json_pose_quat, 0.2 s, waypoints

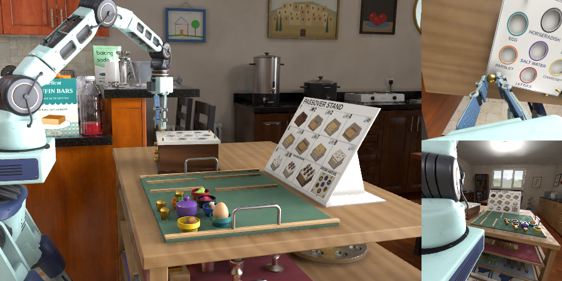R 465 400 149, -1 0 -100, 41 -91 0, 23. Base. Camera 277 -1269 376, 22 96 -17, 97 -23 1
{"arm": {"position": [0.465, 0.400, 0.149], "rotation": [0.001, -0.978, -0.209, 0.006], "gripper": 0.023}, "base": [0.000, 0.000, 0.000]}

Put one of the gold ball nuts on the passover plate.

{"arm": {"position": [0.468, 0.401, 0.151], "rotation": [0.000, -1.000, 0.021, 0.001], "gripper": 0.000}}
